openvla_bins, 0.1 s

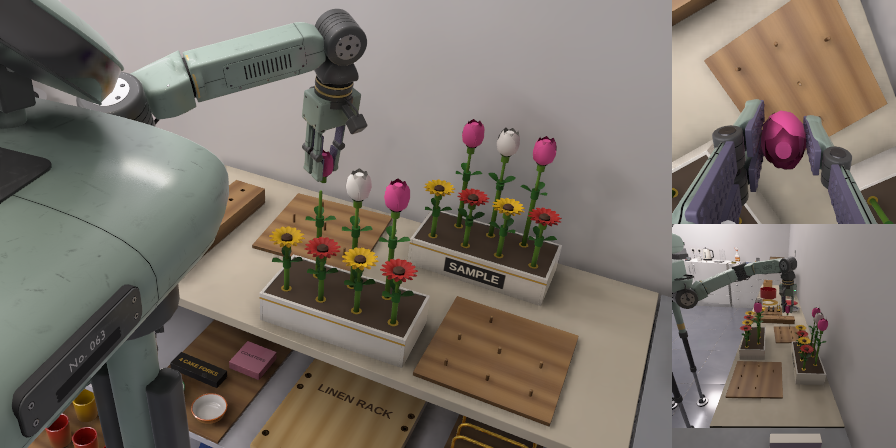R -22 -108 1298, -12 76 64, 81 -30 50, 30. Base. Camera 799, 4 -83 -55

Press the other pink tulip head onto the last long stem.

128 127 110 128 128 128 61 128 128 128
